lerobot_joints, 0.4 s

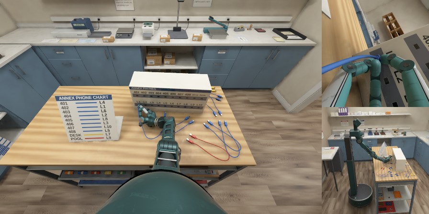R joints 7 34 33 75 -75 -53, 662 142 57, 74 67 8, 49 -62 62, 8, tips 0 -6 153, 17 10 155, 10 -6 133. Torso joints 740. Base. Head 0 50. Camera 104 0 731, 64 0 -76, 0 -100 0
{"j1.pos": 7.0, "j2.pos": 34.4, "j3.pos": 33.2, "j4.pos": 74.7, "j5.pos": -75.0, "j6.pos": -52.7, "grip.pos": 6, "thumb_x.pos": 0.0, "thumb_y.pos": -6.4, "thumb_z.pos": 152.6, "index_x.pos": 16.8, "index_y.pos": 9.7, "index_z.pos": 154.7, "middle_x.pos": 10.1, "middle_y.pos": -5.8, "middle_z.pos": 133.5, "t1.pos": 740.0, "forward.pos": 0.0, "left.pos": 0.0, "turn_left.pos": 0.0, "pan.pos": 0.0, "tilt.pos": 50.0}

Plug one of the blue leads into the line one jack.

{"j1.pos": 6.9, "j2.pos": 39.2, "j3.pos": 22.7, "j4.pos": 76.6, "j5.pos": -73.3, "j6.pos": -58.2, "grip.pos": 4, "thumb_x.pos": 0.0, "thumb_y.pos": 14.5, "thumb_z.pos": 140.6, "index_x.pos": -7.9, "index_y.pos": -4.2, "index_z.pos": 140.3, "middle_x.pos": 9.8, "middle_y.pos": -5.8, "middle_z.pos": 134.1, "t1.pos": 739.8, "forward.pos": 0.1, "left.pos": 0.0, "turn_left.pos": 0.0, "pan.pos": 0.0, "tilt.pos": 50.0}
